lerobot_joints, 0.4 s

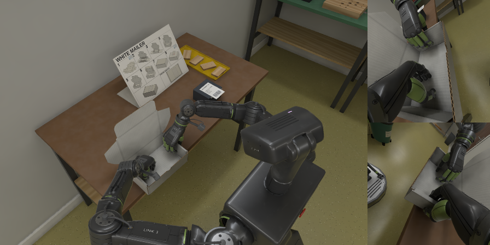R joints 60 32 -61 85 84 -75 -43, 499 -99 894, 0 -10 -99, 8 99 -10, 4, tips 16 38 123, 21 57 124, 4 58 124, -12 59 121, -27 60 109. L joints 90 35 -114 90 105 -30 -24, 509 72 877, 1 -1 -100, -38 93 -2, 33, tips 16 -26 123, 21 -74 125, 4 -75 125, -13 -77 121, -27 -79 109. Torso joints 437. Base. Camera -44 455 1984, 44 -49 -76, -75 -66 0
{"right_j1.pos": 59.9, "right_j2.pos": 32.2, "right_j3.pos": -61.0, "right_j4.pos": 85.0, "right_j5.pos": 84.1, "right_j6.pos": -74.8, "right_j7.pos": -42.6, "right_grip.pos": 4, "right_thumb_x.pos": 15.9, "right_thumb_y.pos": 38.5, "right_thumb_z.pos": 122.9, "right_index_x.pos": 20.8, "right_index_y.pos": 56.8, "right_index_z.pos": 124.1, "right_middle_x.pos": 4.1, "right_middle_y.pos": 58.1, "right_middle_z.pos": 123.9, "right_ring_x.pos": -12.4, "right_ring_y.pos": 59.0, "right_ring_z.pos": 120.6, "right_little_x.pos": -27.0, "right_little_y.pos": 60.0, "right_little_z.pos": 108.7, "left_j1.pos": 89.9, "left_j2.pos": 35.0, "left_j3.pos": -113.5, "left_j4.pos": 89.9, "left_j5.pos": 105.3, "left_j6.pos": -29.9, "left_j7.pos": -23.7, "left_grip.pos": 34, "left_thumb_x.pos": 15.7, "left_thumb_y.pos": -26.4, "left_thumb_z.pos": 122.6, "left_index_x.pos": 21.0, "left_index_y.pos": -73.8, "left_index_z.pos": 124.8, "left_middle_x.pos": 4.1, "left_middle_y.pos": -74.7, "left_middle_z.pos": 124.9, "left_ring_x.pos": -12.9, "left_ring_y.pos": -77.0, "left_ring_z.pos": 121.2, "left_little_x.pos": -27.4, "left_little_y.pos": -79.4, "left_little_z.pos": 109.3, "t1.pos": 437.0, "forward.pos": 0.0, "left.pos": 0.0, "turn_left.pos": 0.0}

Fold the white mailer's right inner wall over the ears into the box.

{"right_j1.pos": 59.8, "right_j2.pos": 31.9, "right_j3.pos": -61.2, "right_j4.pos": 84.6, "right_j5.pos": 83.8, "right_j6.pos": -74.7, "right_j7.pos": -42.7, "right_grip.pos": 27, "right_thumb_x.pos": 15.7, "right_thumb_y.pos": 21.3, "right_thumb_z.pos": 123.3, "right_index_x.pos": 24.5, "right_index_y.pos": 73.1, "right_index_z.pos": 125.4, "right_middle_x.pos": 3.8, "right_middle_y.pos": 72.2, "right_middle_z.pos": 125.0, "right_ring_x.pos": -12.4, "right_ring_y.pos": 70.9, "right_ring_z.pos": 121.6, "right_little_x.pos": -28.0, "right_little_y.pos": 74.3, "right_little_z.pos": 108.7, "left_j1.pos": 89.3, "left_j2.pos": 34.8, "left_j3.pos": -114.3, "left_j4.pos": 89.6, "left_j5.pos": 104.8, "left_j6.pos": -29.9, "left_j7.pos": -23.7, "left_grip.pos": 44, "left_thumb_x.pos": 14.9, "left_thumb_y.pos": -18.4, "left_thumb_z.pos": 124.2, "left_index_x.pos": 21.1, "left_index_y.pos": -75.8, "left_index_z.pos": 124.8, "left_middle_x.pos": 4.2, "left_middle_y.pos": -75.8, "left_middle_z.pos": 125.5, "left_ring_x.pos": -12.9, "left_ring_y.pos": -76.3, "left_ring_z.pos": 121.2, "left_little_x.pos": -27.5, "left_little_y.pos": -79.5, "left_little_z.pos": 109.3, "t1.pos": 436.6, "forward.pos": 0.1, "left.pos": 0.1, "turn_left.pos": 0.0}
